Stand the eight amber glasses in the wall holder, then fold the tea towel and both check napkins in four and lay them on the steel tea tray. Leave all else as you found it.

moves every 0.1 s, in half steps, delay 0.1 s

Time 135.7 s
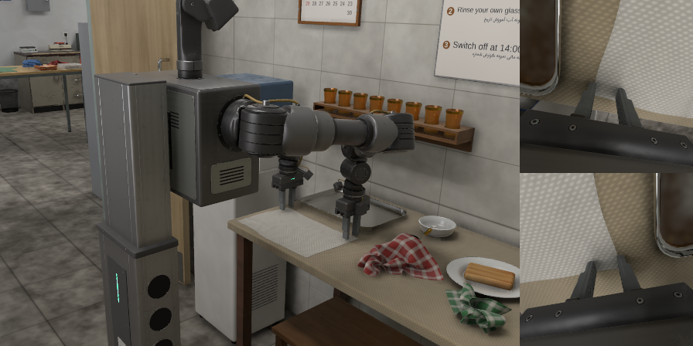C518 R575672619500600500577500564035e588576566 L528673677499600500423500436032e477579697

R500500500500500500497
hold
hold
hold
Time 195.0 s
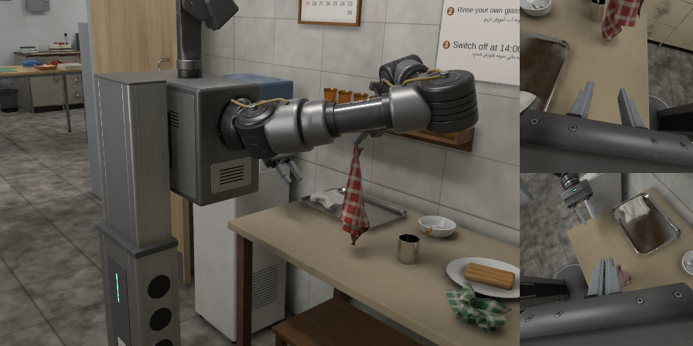C518 R567588600472572564590497543001e592540492 L532636647551563441423501436040e440584712

R459490553509484491500e511482556 L496498487493502495500
R466494546507486491500e508482549 L497498490493502495500
R475494535507490493500e505490537 L497500494494500497500
R481496522504492497500e503494525 L497502496496500497500
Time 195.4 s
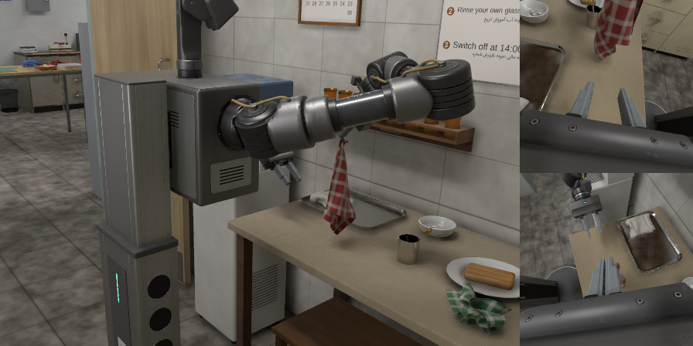C518 R560587610470570564585489552001e594537503 L531636644552558437423500436040e438587712

R490496511
hold
hold
hold
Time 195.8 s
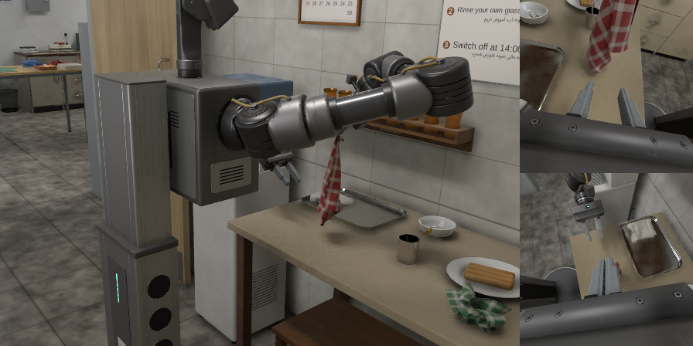C518 R558586611469570565584488553001e594537505 L531636644552557437423501436040e438587712

hold
hold
hold
R502500498
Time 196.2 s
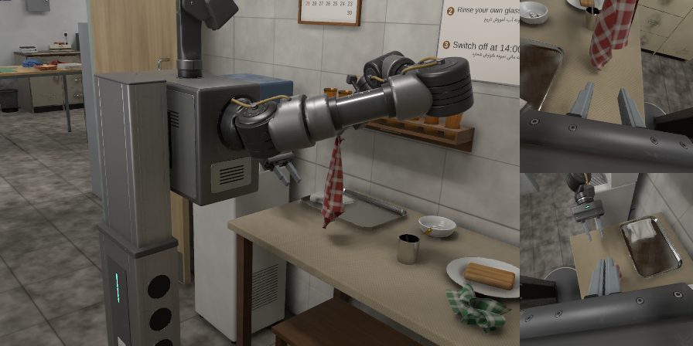C518 R558586611469570565584488553001e594537505 L531636644552557437423500436040e438587712

hold
R500500500
hold
hold
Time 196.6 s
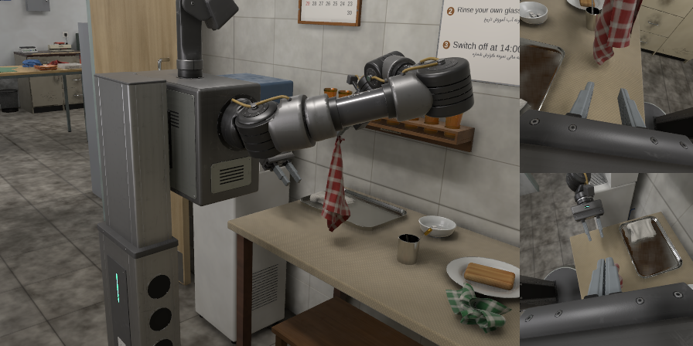C518 R559586611469570565584488553001e594537504 L531636644552557437423500436040e438587712

hold
hold
hold
hold
